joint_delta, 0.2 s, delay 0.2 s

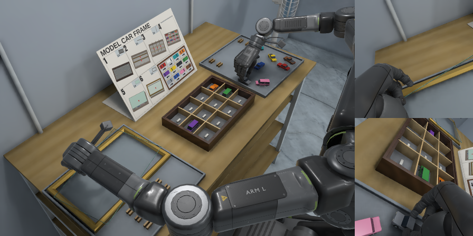R joints 72 71 -82 86 120 -61 -73, 449 -367 31, 0 0 -100, 27 96 0, 8, tips 15 31 125, 15 64 125, 6 43 74, -10 40 66, -21 39 59. L joints 84 46 -84 52 102 -48 2, 670 352 96, -2 -31 -95, -100 5 0, 55, tips 15 1 124, 15 -94 125, 6 -44 74, -10 -40 66, -22 -39 60. Torso joints 264. Base. Camera 129 701 868, 38 -60 -71, -85 -52 -1

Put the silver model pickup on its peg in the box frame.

R502502501503499498503492t501512496i502489496m500500498r500500497l500500497 L500500500500500500500499t500500500i500500500m500500499r500500500l500500500 B500500500
